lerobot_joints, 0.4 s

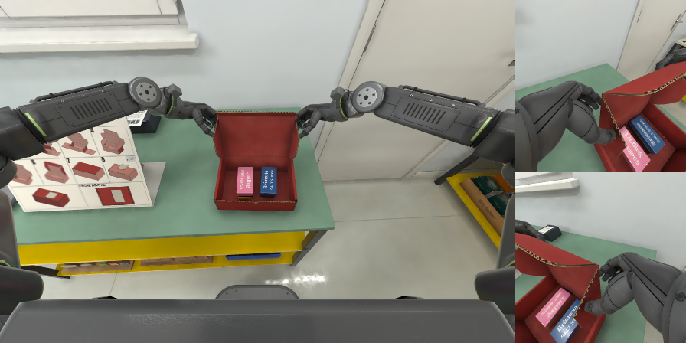R joints 89 51 -100 93 114 -37 33, 563 -121 965, -28 64 -71, 96 22 -18, 47, tips 12 9 105, 18 68 105, 3 69 105, -11 69 102, -23 71 92. L joints 89 50 -100 89 120 -39 26, 568 123 965, -32 -63 -71, -95 26 19, 47, tips 12 -9 104, 18 -68 105, 3 -69 105, -10 -69 103, -23 -71 92. Torso joints 701. Base. Head 0 54. Camera 127 0 1360, 58 0 -81, 0 -100 0
{"right_j1.pos": 89.2, "right_j2.pos": 51.4, "right_j3.pos": -99.6, "right_j4.pos": 92.8, "right_j5.pos": 113.8, "right_j6.pos": -36.8, "right_j7.pos": 33.2, "right_grip.pos": 58, "right_thumb_x.pos": 11.8, "right_thumb_y.pos": 9.0, "right_thumb_z.pos": 104.7, "right_index_x.pos": 17.9, "right_index_y.pos": 68.2, "right_index_z.pos": 105.4, "right_middle_x.pos": 2.9, "right_middle_y.pos": 69.0, "right_middle_z.pos": 105.1, "right_ring_x.pos": -10.7, "right_ring_y.pos": 69.0, "right_ring_z.pos": 101.9, "right_little_x.pos": -23.3, "right_little_y.pos": 71.3, "right_little_z.pos": 92.2, "left_j1.pos": 89.4, "left_j2.pos": 50.0, "left_j3.pos": -99.8, "left_j4.pos": 89.0, "left_j5.pos": 119.5, "left_j6.pos": -39.2, "left_j7.pos": 26.3, "left_grip.pos": 58, "left_thumb_x.pos": 12.0, "left_thumb_y.pos": -9.1, "left_thumb_z.pos": 104.1, "left_index_x.pos": 18.1, "left_index_y.pos": -68.2, "left_index_z.pos": 105.0, "left_middle_x.pos": 3.4, "left_middle_y.pos": -68.5, "left_middle_z.pos": 105.1, "left_ring_x.pos": -10.2, "left_ring_y.pos": -69.2, "left_ring_z.pos": 102.5, "left_little_x.pos": -23.2, "left_little_y.pos": -70.8, "left_little_z.pos": 91.6, "t1.pos": 700.5, "forward.pos": 0.0, "left.pos": 0.0, "turn_left.pos": 0.0, "pan.pos": -0.1, "tilt.pos": 54.4}

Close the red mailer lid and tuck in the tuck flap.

{"right_j1.pos": 89.7, "right_j2.pos": 50.0, "right_j3.pos": -100.4, "right_j4.pos": 93.6, "right_j5.pos": 111.7, "right_j6.pos": -35.5, "right_j7.pos": 36.4, "right_grip.pos": 57, "right_thumb_x.pos": 12.8, "right_thumb_y.pos": 11.0, "right_thumb_z.pos": 103.7, "right_index_x.pos": 17.9, "right_index_y.pos": 68.4, "right_index_z.pos": 105.4, "right_middle_x.pos": 2.9, "right_middle_y.pos": 69.1, "right_middle_z.pos": 105.1, "right_ring_x.pos": -10.7, "right_ring_y.pos": 68.6, "right_ring_z.pos": 101.9, "right_little_x.pos": -23.2, "right_little_y.pos": 71.3, "right_little_z.pos": 92.2, "left_j1.pos": 89.9, "left_j2.pos": 48.9, "left_j3.pos": -100.3, "left_j4.pos": 89.9, "left_j5.pos": 118.0, "left_j6.pos": -38.0, "left_j7.pos": 28.8, "left_grip.pos": 56, "left_thumb_x.pos": 13.0, "left_thumb_y.pos": -10.1, "left_thumb_z.pos": 105.1, "left_index_x.pos": 18.0, "left_index_y.pos": -68.4, "left_index_z.pos": 105.0, "left_middle_x.pos": 3.4, "left_middle_y.pos": -68.6, "left_middle_z.pos": 105.1, "left_ring_x.pos": -10.2, "left_ring_y.pos": -69.3, "left_ring_z.pos": 102.5, "left_little_x.pos": -23.2, "left_little_y.pos": -71.1, "left_little_z.pos": 91.6, "t1.pos": 700.5, "forward.pos": -0.2, "left.pos": 0.2, "turn_left.pos": 0.0, "pan.pos": -0.2, "tilt.pos": 54.3}
